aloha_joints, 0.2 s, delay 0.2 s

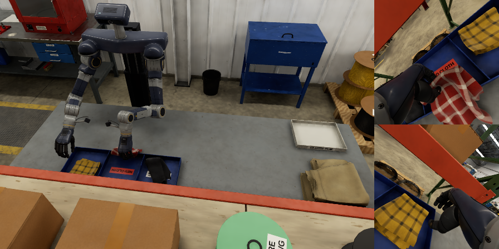R joints 32 44 -55 89 10 -65 31, 642 -166 134, 31 0 -95, 95 0 31, 40, tips 15 19 125, 21 74 126, 4 74 126, -13 75 122, -27 77 110. L joints 5 36 -24 85 5 -90 19, 564 120 71, -14 0 -99, -99 -1 14, 1, tips 15 -43 121, 21 -59 125, 4 -60 124, -13 -57 122, -28 -58 109. Torso joints 591. Base. Camera 1393 618 1183, -71 -12 -70, -15 99 -2
[0.092, 0.629, -0.413, 1.478, 0.086, -1.578, 0.340, 0.01, 0.015, -0.043, 0.121, 0.021, -0.059, 0.125, 0.004, -0.060, 0.124, -0.013, -0.057, 0.122, -0.028, -0.058, 0.109, 0.555, 0.767, -0.959, 1.554, 0.182, -1.128, 0.548, 0.42, 0.015, 0.019, 0.125, 0.021, 0.074, 0.126, 0.004, 0.074, 0.126, -0.013, 0.075, 0.122, -0.027, 0.077, 0.110, 0.591, 0.000, 0.000, 0.000]

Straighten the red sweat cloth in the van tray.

[0.098, 0.691, -0.423, 1.369, 0.114, -1.512, 0.339, 0.00, 0.017, -0.053, 0.117, 0.020, -0.051, 0.122, 0.004, -0.058, 0.123, -0.012, -0.057, 0.122, -0.028, -0.058, 0.109, 0.556, 0.766, -0.959, 1.553, 0.181, -1.126, 0.548, 0.42, 0.015, 0.019, 0.125, 0.021, 0.074, 0.126, 0.004, 0.074, 0.126, -0.013, 0.075, 0.122, -0.027, 0.077, 0.110, 0.591, 0.000, 0.000, 0.000]
